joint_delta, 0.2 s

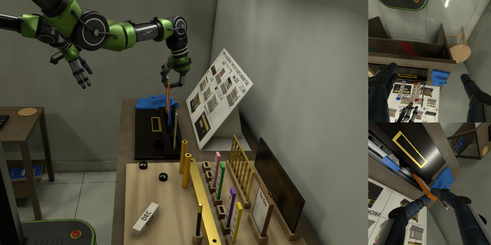R joints -40 39 52 -15 -78 -95, 556 221 965, -19 40 -90, -73 55 40, 13, tips 0 -5 144, 12 10 147, -12 38 147. L joints 5 -55 135 -46 -58 -67, 232 296 959, 48 0 -88, 0 100 -1, 126, tips 0 72 146, 12 -71 147, -12 -71 147. Torso joints 755. Base. Camera 413 -915 1423, 16 86 -48, 99 -14 7

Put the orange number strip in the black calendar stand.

R503513471507504502488t500511495i500485494m500500500 L500500500500500500499t500500500i500501500m500500501 B500500500
